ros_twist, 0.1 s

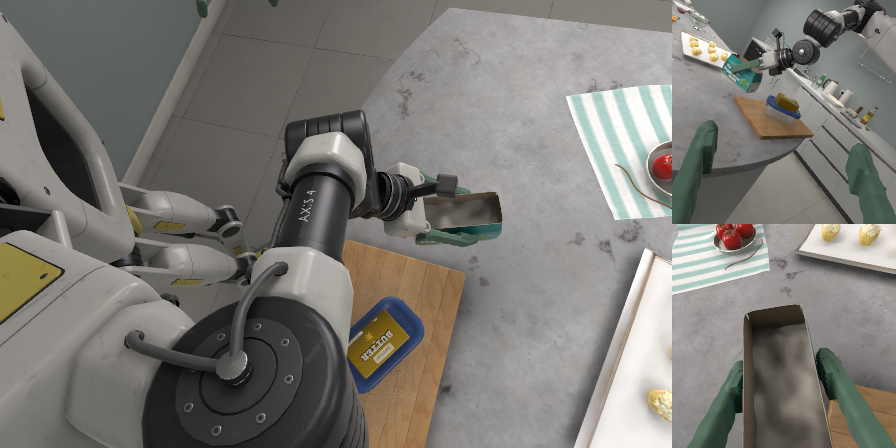R 581 -418 163, 64 -30 -71, -42 -91 0, 63. L 433 107 279, 0 -99 -12, -93 -4 38, 124. Camera 382 -550 786, 2 34 -94, 88 -45 -15

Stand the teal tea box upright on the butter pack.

right_twist: {linear: {x: -0.153, y: -0.073, z: 0.039}, angular: {x: 0.01, y: -0.04, z: 0.45}}
right_gripper: {position: 0.058}
left_twist: {linear: {x: -0.001, y: -0.006, z: 0.000}, angular: {x: 0.00, y: 0.00, z: 0.00}}
left_gripper: {position: 0.124}
